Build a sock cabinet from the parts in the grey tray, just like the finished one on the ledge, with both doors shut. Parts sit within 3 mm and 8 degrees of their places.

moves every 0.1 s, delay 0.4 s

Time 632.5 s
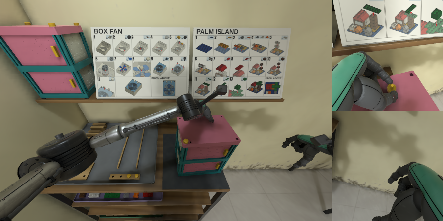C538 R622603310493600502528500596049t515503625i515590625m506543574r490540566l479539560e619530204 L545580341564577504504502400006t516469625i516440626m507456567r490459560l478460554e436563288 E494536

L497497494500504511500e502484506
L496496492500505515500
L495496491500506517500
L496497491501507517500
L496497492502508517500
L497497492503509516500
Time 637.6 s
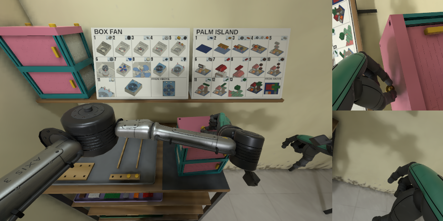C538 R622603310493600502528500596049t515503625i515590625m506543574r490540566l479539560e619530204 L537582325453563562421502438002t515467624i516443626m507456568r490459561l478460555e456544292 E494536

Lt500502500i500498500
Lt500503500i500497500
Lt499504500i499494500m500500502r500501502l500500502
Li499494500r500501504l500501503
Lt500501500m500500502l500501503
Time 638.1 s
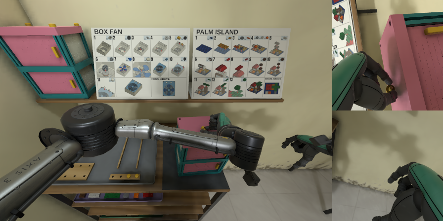C538 R622603310493600502528500596049t515503625i515590625m506543574r490540566l479539560e619530204 L537582325453563562421502438005t516469624i516441625m507456568r490459561l478460555e456544292 E494536

Lm500500502r500500503l501500502
Lm500500502l501500502
Lm500500502
Lm499500502l500500501
Lm499500502
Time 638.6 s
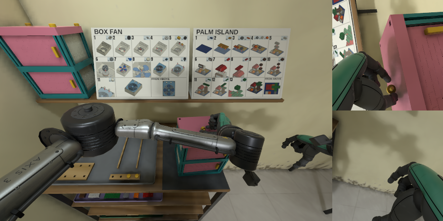C538 R622603310493600502528500596049t515503625i515590625m506543574r490540566l479539560e619530204 L537582325453563562421502438012t515472624i515434625m507457571r490460565l479461559e456544292 E494536

Lm500500502
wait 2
L499499501497500499500t500502500i500498500
L498498502495501497500
L496496503491501494500t500502500
L495496504488502492500
L495496504486502491500
L497497503485502491500e483499502
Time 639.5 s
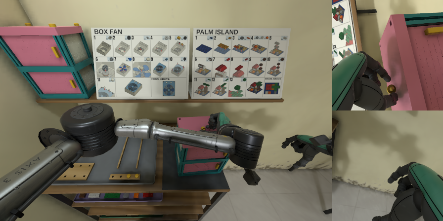C538 R622603310493600502528500596049t515503625i515590625m506543574r490540566l479539560e619530204 L536582326454566560421501438014t515474624i515433625m507457574r490460566l479461560e454545292 E494536

L498497502485502491500e484492503
L498497503486502491500e483490503
L498498503486502490500e484492502
L498498502485502490500e485498500
L498498502485501491500
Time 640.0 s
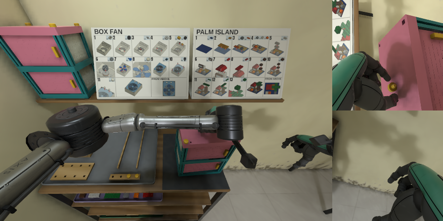C538 R622603310493600502528500596049t515503625i515590625m506543574r490540566l479539560e619530204 L535581326467584543419499441015t515475624i515432625m507457574r490460566l479461560e446545293 E494536

L497498503485501491500
L498499503485502490500
L498499503486502490500
L498500502486502491500
L498500503486502491500
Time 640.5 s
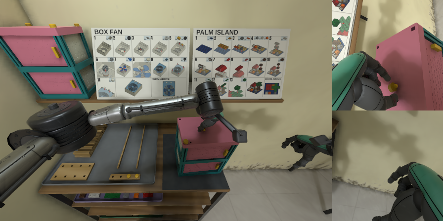C538 R622603310493600502528500596049t515503625i515590625m506543574r490540566l479539560e619530204 L535581327483597519417497444015t515475624i515432625m507457574r490460566l479461560e439545293 E494536

L498500503485502491500
L498500503485502491500
L498500503486501491500
L498500503486501490500
L498501502485502490500
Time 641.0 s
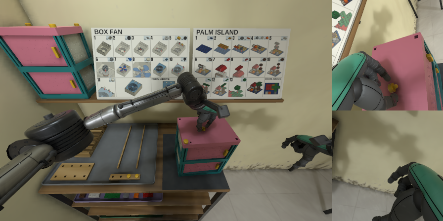C538 R622603310493600502528500596049t515503625i515590625m506543574r490540566l479539560e619530204 L535580327501600491414497448015t515475624i515432625m507457574r490460566l479461560e436551292 E494536

L498501502485502491500
L499501502486502491500
L499501503486502491500
L498502503486502491500
L498502502486501491500
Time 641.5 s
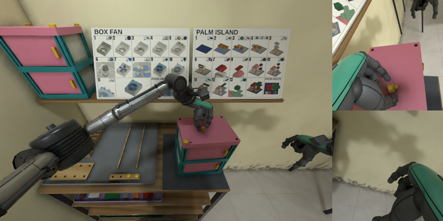C538 R622603310493600502528500596049t515503625i515590625m506543574r490540566l479539560e619530204 L534580328517593466412498452015t515475624i515432625m507457574r490460566l479461560e436557290 E494536

L499501501489501493500
L500500501492501495500
L500500501
hold
hold
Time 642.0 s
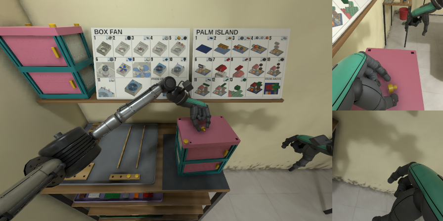C538 R622603310493600502528500596049t515503625i515590625m506543574r490540566l479539560e619530204 L534581328528580447411500454015t515475624i515432625m507457574r490460566l479461560e439562288 E494536

hold
L499500500501502500500
L499501501502504501500
L500501501502504501500
L501502501
L500502500500501500500
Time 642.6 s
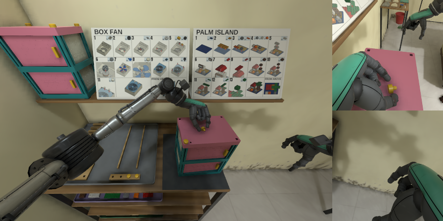C538 R622603310493600502528500596049t515503625i515590625m506543574r490540566l479539560e619530204 L534581328528578444410501455015t515475624i515432625m507457574r490460566l479461560e440563288 E494536

L499502500
hold
hold
hold
Lt499496500i500504500
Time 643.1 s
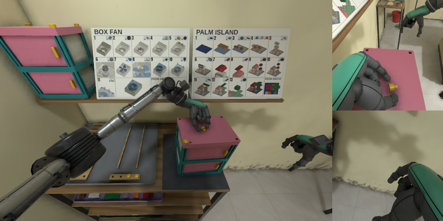C538 R622603310493600502528500596049t515503625i515590625m506543574r490540566l479539560e619530204 L534582328526579444409501459014t515474624i515432625m507457574r490460566l479461560e441562288 E494536

hold
L500500499t499495500i500504500
Lt499496500i500504500
Lt499496500i500504500
Lt499496500i500504500
Lt499499500i500501500
Lt500495498i501504498m500500499r500500499l500500499
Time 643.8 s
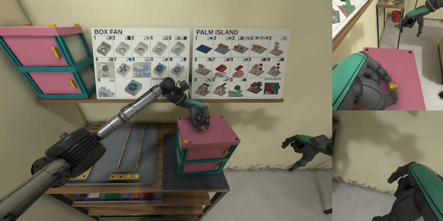C538 R622603310493600502528500596049t515503625i515590625m506543574r490540566l479539560e619530204 L534582328525579444409500459008t515470624i515436625m507457574r490460566l479461560e441562288 E494536

Lt500493498i501507498m500500497r500500497l500500497
Lt500494498i501505498
Lt499496499i500504499m500500497r500500497l500500497
Lm500500497r500500497
Lm500500497r500499498l500499498
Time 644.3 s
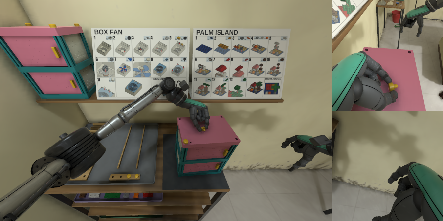C538 R622603310493600502528500596049t515503625i515590625m506543574r490540566l479539560e619530204 L534582328525579444409500459005t516468624i516439625m507457574r490460565l479461559e441562288 E494536

Lt500496499
hold
hold
hold
hold
L500499500
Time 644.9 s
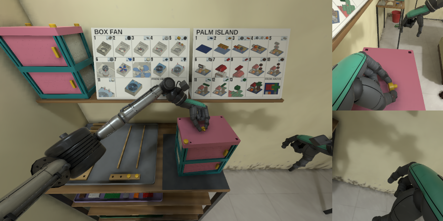C538 R622603310493600502528500596049t515503625i515590625m506543574r490540566l479539560e619530204 L534582328526579444409500459005t516468624i515439625m507456568r490459561l479460555e441562288 E494536

L500497500
L500495499
L500495498
L500495499
L500495499
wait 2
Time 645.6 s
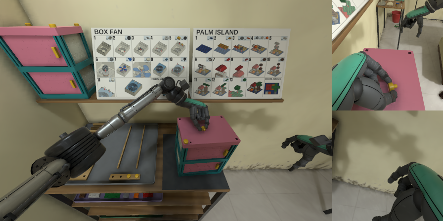C538 R622603310493600502528500596049t515503625i515590625m506543574r490540566l479539560e619530204 L534581328526579444409500459005t516468624i515439625m507456568r490459561l479460555e441561288 E494536

hold
L501499500503501501500
L502498500506501502500
L504497499510501503500e495493503
L505497499514501504500
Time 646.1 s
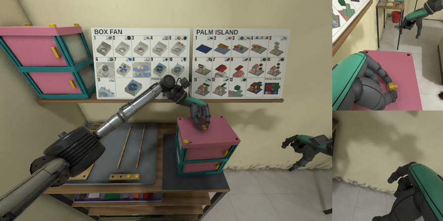C538 R622603310493600502528500596049t515503625i515590625m506543574r490540566l479539560e619530204 L534579328525579444409501459005t516468624i515439625m507456568r490459561l479460555e441561289 E494536

L506496499517502505500
L506495498518502505500
L506496498518502505500
L506497499518502505500
L507497500518502504500
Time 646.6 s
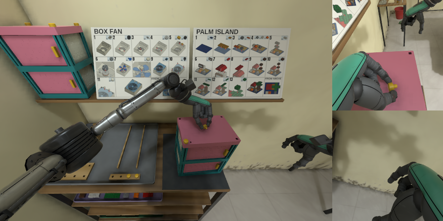C538 R622603310493600502528500596049t515503625i515590625m506543574r490540566l479539560e619530204 L536578328519590460408503462005t516468624i515439625m507456568r490459561l479460555e439558290 E494536

L508497500518501505500
L510498501518501505500
L511498502518502505500
L512500503518502505500
L512500504519502505500
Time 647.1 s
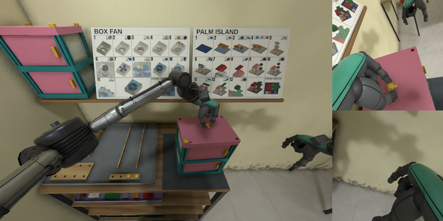C538 R622603310493600502528500596049t515503625i515590625m506543574r490540566l479539560e619530204 L540577329509599494406507466005t516468624i515439625m507456568r490459561l479460555e438554291 E494536

L512500505519502505500
L512500505518502505500e507488503
L512500505518501505500e507483503
L512500505518502505500e507479503
L512500504518502505500e508478502
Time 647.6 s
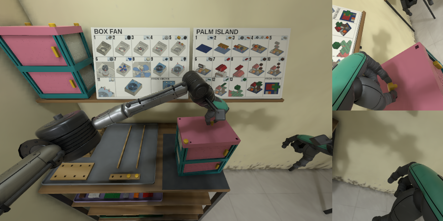C538 R622603310493600502528500596049t515503625i515590625m506543574r490540566l479539560e619530204 L545577332501596526404508472005t516468624i515439625m507456568r490459561l479460555e442550292 E494536

L511502505518502505500e510485501
L512501505518502505500e513492500
L512501507517501504500e514496499
L513502509515501504500
L514502512513501504500
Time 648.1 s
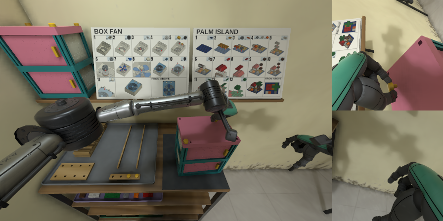C538 R622603310493600502528500596049t515503625i515590625m506543574r490540566l479539560e619530204 L551577336494583555403508478005t516468624i515439625m507456568r490459561l479460555e446540293 E494536

L515503513512501504500
L515502513512501503500e518508496
L513503511510502502500t500495499e515512496
L510504509507501501500t500494499i501505499m500500499r500500499e512512496
L506502506t500495499l500500499e508507497
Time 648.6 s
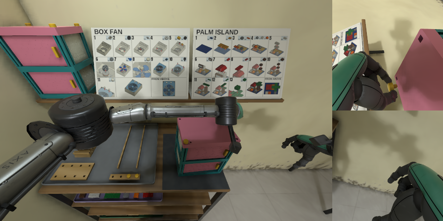C538 R622603310493600502528500596049t515503625i515590625m506543574r490540566l479539560e619530204 L558578342490568573402506481005t516468624i515439625m507456568r490459561l479460555e455539292 E494536

L503502502t500496499i500504499
L501501501i500504499
Ll500500501
Lr500500501
hold
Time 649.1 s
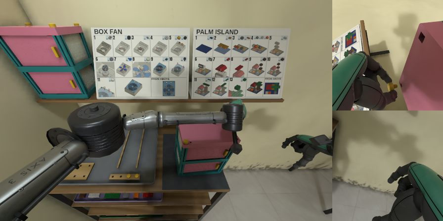C538 R622603310493600502528500596049t515503625i515590625m506543574r490540566l479539560e619530204 L562579346489560579402505483005t515468624i515439625m507456567r490459560l479460554e460544291 E494536

hold
L499501500501500501500
L498502500
L499502499
L499502500501500500500
L500502500
L500502500e500507499
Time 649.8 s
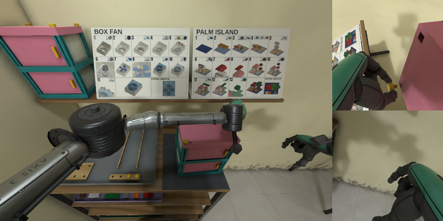C538 R622603310493600502528500596049t515503625i515590625m506543574r490540566l479539560e619530204 L562579346489559580402505483005t515468624i515439625m507456567r490459561l479460555e461544291 E494536

hold
hold
hold
hold
hold
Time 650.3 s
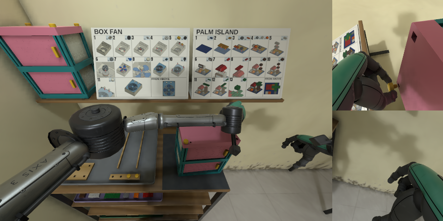C538 R622603310493600502528500596049t515503625i515590625m506543574r490540566l479539560e619530204 L562580346489558580402505483005t515468624i515439625m507456567r490459561l479460555e460546290 E494536

L499501500
L499502500
hold
L500502500
L500502500
L500502500
L499503500
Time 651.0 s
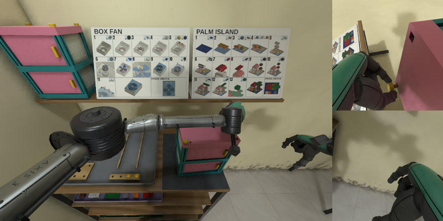C538 R622603310493600502528500596049t515503625i515590625m506543574r490540566l479539560e619530204 L562581346489558581402505483005t515468624i515439625m507456567r490459561l479460555e460546290 E494536

L499503500
L499503500
L500499500
Lt503497499m500500501
hold
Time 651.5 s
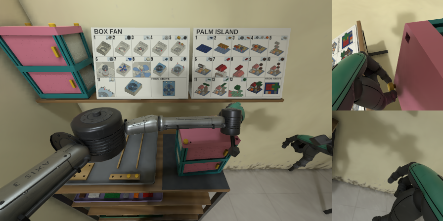C538 R622603310493600502528500596049t515503625i515590625m506543574r490540566l479539560e619530204 L562582346489558581402505483005t515468624i515438625m507456567r490459561l479460555e460547290 E494536

hold
hold
hold
Lt500498500i500503500
Lt500499500i500501500
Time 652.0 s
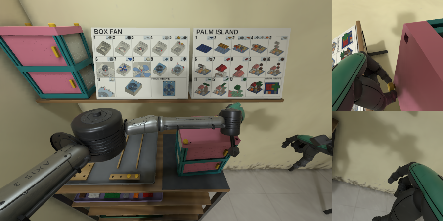C538 R622603310493600502528500596049t515503625i515590625m506543574r490540566l479539560e619530204 L562582346489558581402505483005t516468624i515438625m507456568r490459561l479460555e460547290 E494536

Lt500501500i500499500
L499500500t500502500i500498500
Lt500503500i500498500
Li500498500
hold
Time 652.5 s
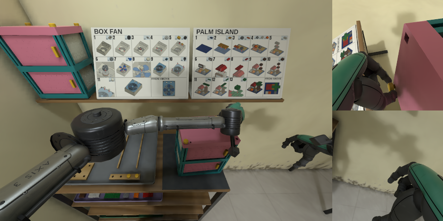C538 R622603310493600502528500596049t515503625i515590625m506543574r490540566l479539560e619530204 L562582346489558581402505483006t515468624i515437626m507456568r490459561l479460555e460547290 E494536

Lt501502500
hold
hold
hold
hold
hold
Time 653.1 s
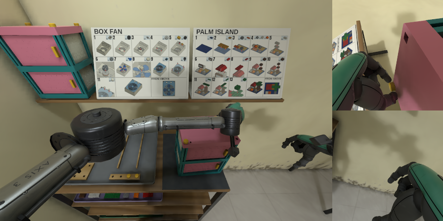C538 R622603310493600502528500596049t515503625i515590625m506543574r490540566l479539560e619530204 L562582346489558581402505483011t515472624i515435626m507456568r490459561l479460555e460547290 E494536

hold
Lt502500500
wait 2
L500498500
L500495500
L501493500
L501493500t498498500i500504499m499500506r500501506l500501505
L501495500t498496500i500506499
L500497500i500506500
Lt499496500r500500501
L500499500t500496500i500503500
hold
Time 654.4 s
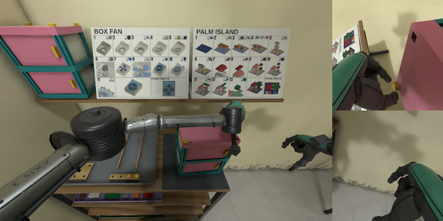C538 R622603310493600502528500596049t515503625i515590625m506543574r490540566l479539560e619530204 L562580346489558581402505483009t516471624i515437625m506457572r490460564l479461558e460546290 E494536

Lt501500500
Lt500496499i501506499m500500498r500500498l500500499
Lt500499500i500501500m501500500r500500499l501500500
Lt500498500i500502500
L500501500t500500501i500497501m500500501r500500501
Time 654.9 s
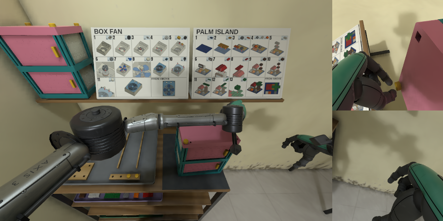C538 R622603310493600502528500596049t515503625i515590625m506543574r490540566l479539560e619530204 L562579346489558581402505483001t515465624i516443625m506456574r490460566l478461560e461546290 E494536

L500502500
L500502500i500498500
L500502500
L500502500
L500503500
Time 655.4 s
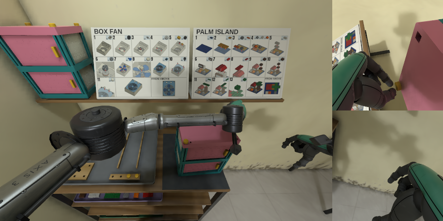C538 R622603310493600502528500596049t515503625i515590625m506543574r490540566l479539560e619530204 L562579346489558581402505483000t515464624i516444626m506456574r490460566l479461560e461546290 E494536

L500503500
L500503500
L500503500t501499500
L500504500
Lt502499500
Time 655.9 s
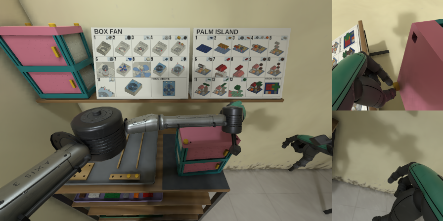C538 R622603310493600502528500596049t515503625i515590625m506543574r490540566l479539560e619530204 L563580346489558581402505483000t514463625i516443625m506456574r490460566l479461560e461546290 E494536

L500499500t503500500i500501500
L500499501
L500500501t504500500
hold
hold
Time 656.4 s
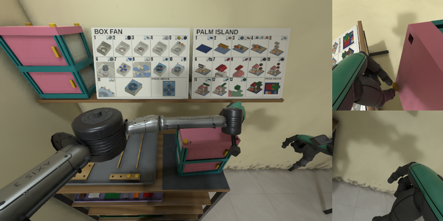C538 R623603310493600502528500596049t515503625i515590625m506543574r490540566l479539560e619530204 L563581346489558581402505483000t513463624i516442626m506456574r490460566l479461560e461547290 E494536

hold
L499499500
L500497500
L500494500t503499500i500501500
L499491500t502501499i499498500
L494489498499500500500t500508500i499492500
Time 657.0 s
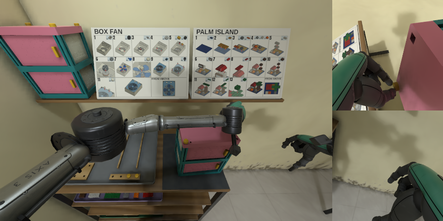C538 R622603310493600502528500596049t515503625i515590625m506543574r490540566l479539560e619530204 L562580346489558581402505483000t515464624i516443626m506456574r490460566l479461560e461546290 E494536

L489489496498499500500t498511500i499490500
L483490494497498500500
L478491491496497499500
L472491490495497499500t499501500i500498500
L468492488495497499500
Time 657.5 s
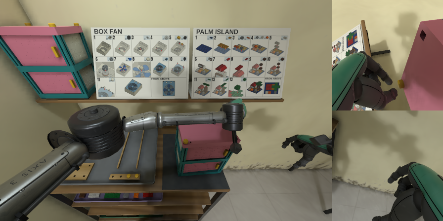C538 R622603310493600502528500596049t515503625i515590625m506543574r490540566l479539560e619530204 L560576345488560579402505482010t516471624i515436626m506456574r490460566l479461560e458545291 E494536

L462495487494496500500e466497503
L457498486494495499500e462498501
L453499486493495499500
L450500485492495500500
L450500485492495500500
